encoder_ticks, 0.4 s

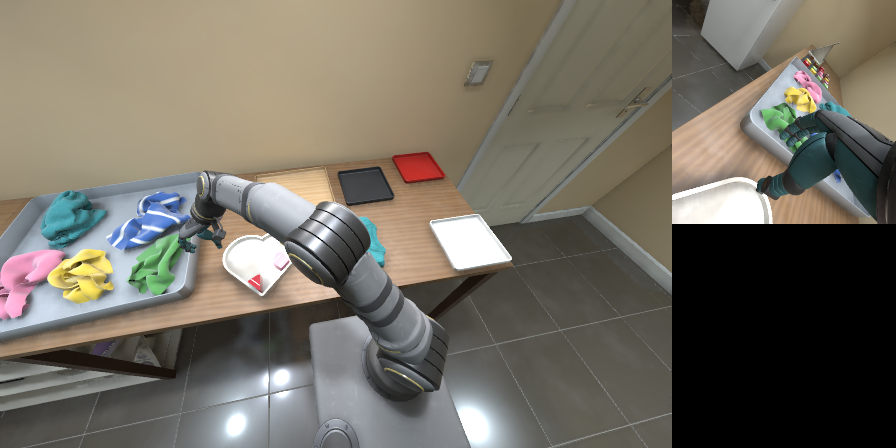R joints -51 33 -10 79 42 49 -67, 389 433 167, -1 0 -100, 4 100 0, 55, tips 12 5 104, 18 74 105, 4 73 105. Torso joints 561. Base. Head -10 52. Camera 13 147 676, 61 -11 -79, -17 -98 0
1466,2420,1929,2942,2531,2603,1287,55,12,5,104,18,74,105,4,73,105,561,0,0,2048,1934,2639

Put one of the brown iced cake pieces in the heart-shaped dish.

1436,2420,1920,2943,2516,2572,1345,56,12,5,104,18,73,105,4,73,105,561,0,0,2048,1933,2638
